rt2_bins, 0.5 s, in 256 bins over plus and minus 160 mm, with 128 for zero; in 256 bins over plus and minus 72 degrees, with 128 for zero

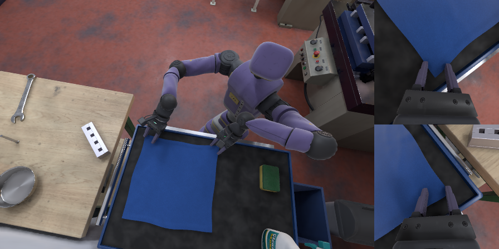R 543 -74 77, 69 20 -69, 28 -96 0, 35. L 337 122 77, 54 2 -84, 3 -100 0, 35. Camera 590 200 769, -28 -31 -91, -82 58 5

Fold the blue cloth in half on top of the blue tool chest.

0 127 132 127 128 128 128 206 127 128 128 128 128 129 198
